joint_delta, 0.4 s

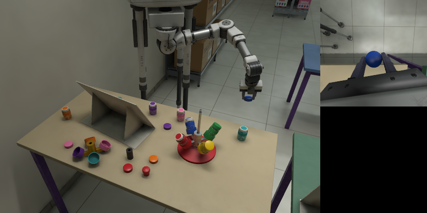R joints -97 102 103 98 90 90 17, 524 439 153, -26 17 -95, 29 95 9, 45. Torso joints 681. Base. Camera 1608 -149 926, -80 6 -59, 9 100 -2

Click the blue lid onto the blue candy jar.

R497501490533491496453490 B500500500
